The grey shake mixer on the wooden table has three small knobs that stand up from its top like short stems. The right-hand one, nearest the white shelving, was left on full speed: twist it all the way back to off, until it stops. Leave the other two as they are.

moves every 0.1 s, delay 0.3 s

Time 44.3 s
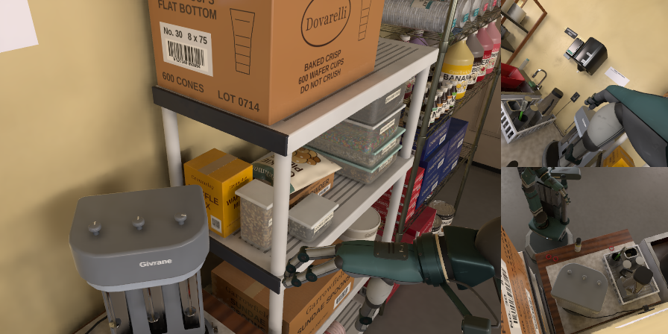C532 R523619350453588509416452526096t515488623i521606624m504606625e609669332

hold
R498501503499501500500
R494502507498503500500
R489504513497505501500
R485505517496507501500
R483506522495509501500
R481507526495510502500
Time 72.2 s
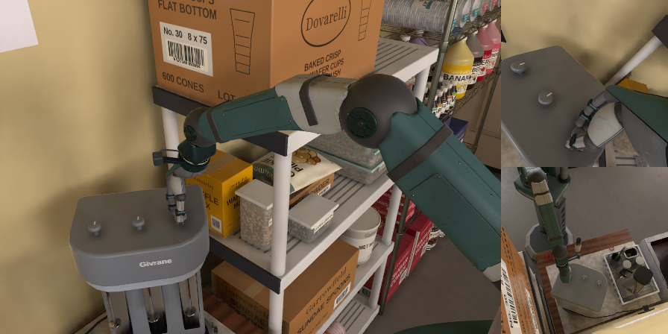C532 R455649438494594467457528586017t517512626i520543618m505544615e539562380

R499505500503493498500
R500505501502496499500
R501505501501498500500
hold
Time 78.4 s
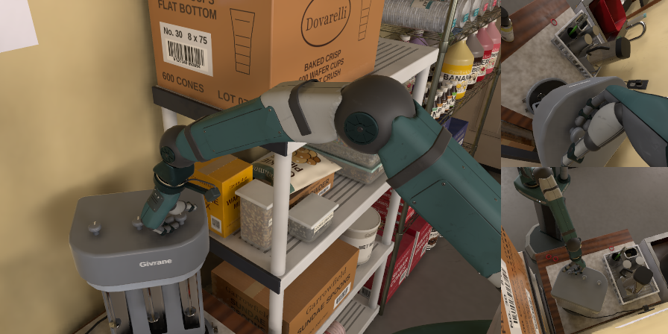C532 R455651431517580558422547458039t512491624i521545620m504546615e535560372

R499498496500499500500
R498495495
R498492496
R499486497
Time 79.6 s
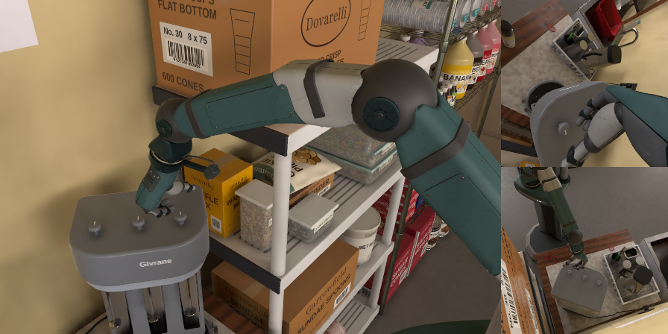C532 R456634426516580558423546457042t512488623i521545620m504546615e541552367

hold
Rt502513502i500517504m499517507
R505497497500502501500t503508502i501547507m498549511
R508495494499503502500t503497500i500554504m500554509
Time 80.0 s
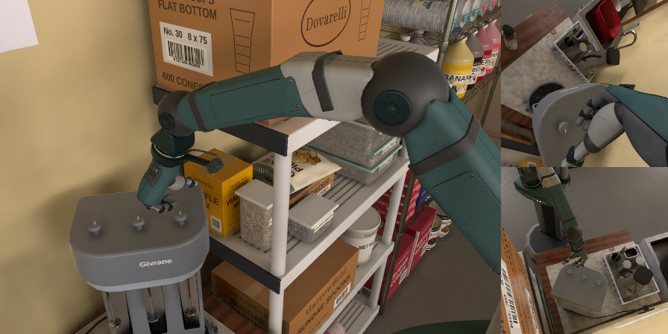C532 R456633426516580558423546457042t512488623i521545620m504546615e541551367

R512493490499505503500i500540499m501537502
R514491487499507504500m501518498
R518488485499508506500t500498499
R521487483499509506500i500503499
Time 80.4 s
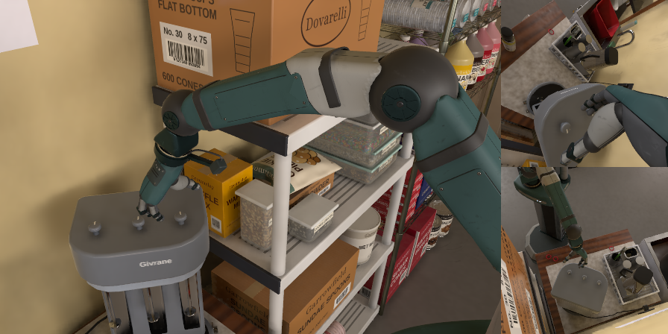C532 R459631423516581557420544460095t515490624i521600626m503599627e545547365

R523487482498509506500t500499500
R523487481498509506500
R522486482498509506500
R521486483498508506500
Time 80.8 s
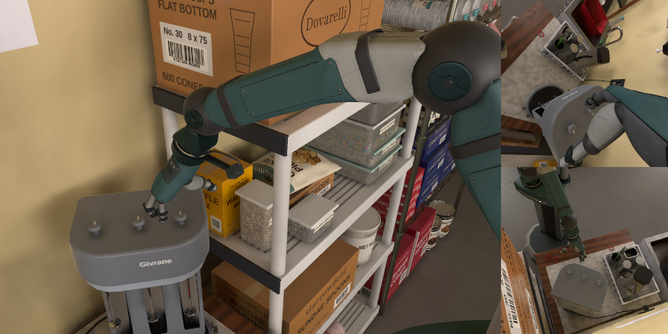C532 R466627417516583553413537468096t515488623i521604625m504606625e552541360

R520488484498508506500
R519490486498507505500
R515492490498506504500
R510495493498504503500
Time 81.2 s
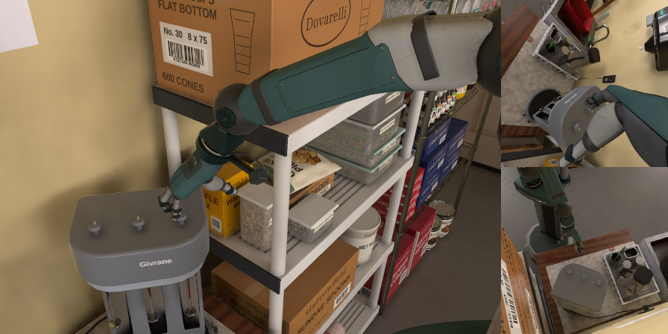C532 R476621410514586549406527478096t515488623i522606624m504606625e564534353

R505498496499502501500
hold
hold
hold
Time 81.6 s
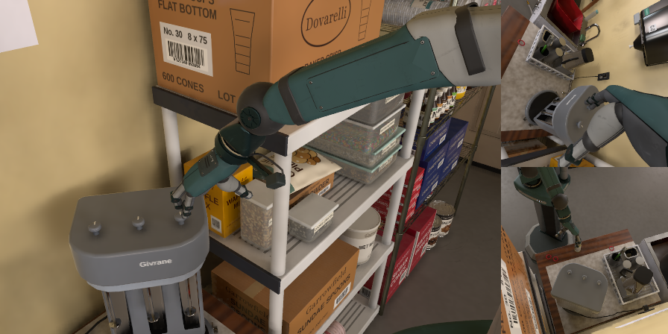C532 R481618405512588546403521485096t515488623i522606624m504606625e572530348

hold
hold
hold
hold
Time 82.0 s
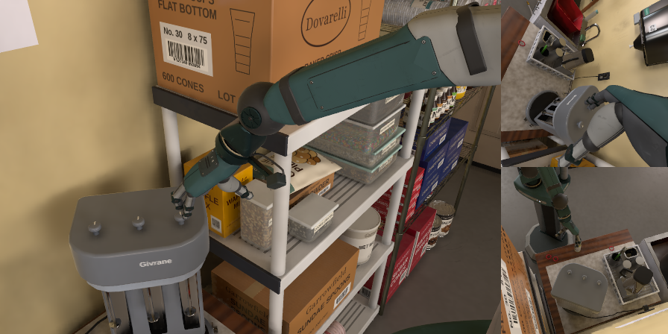C532 R481618405512588546403521485096t515488623i522606624m504606625e573530348

hold
hold
hold
hold
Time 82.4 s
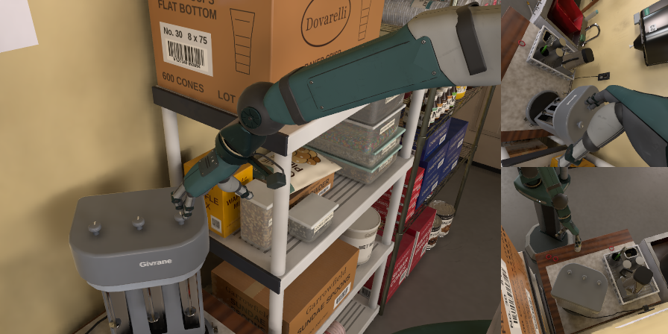C532 R481618405512588546404522485096t515488623i522606624m504606625e572530348

hold
hold
hold
hold
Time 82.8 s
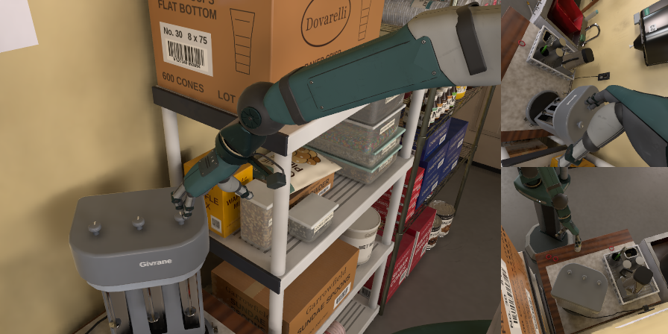C532 R481618405512588546404522485096t515488623i522606624m504606625e572530348

done
